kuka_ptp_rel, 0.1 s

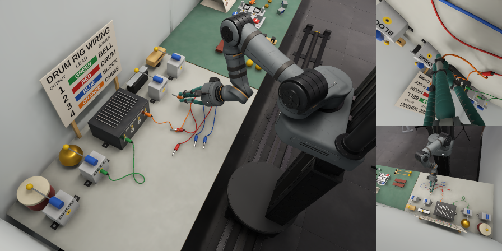R joints -61 86 77 134 11 -100 109, 557 46 68, 81 -2 -58, -58 2 -81, 17. Torso joints 829. Base. Camera 220 772 980, 22 -53 -82, -89 -46 7

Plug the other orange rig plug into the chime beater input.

PTP_REL {A1 0.20, A2 -1.12, A3 0.20, A4 -1.45, A5 0.60, A6 1.21, A7 0.44}
GRIP(0.5)
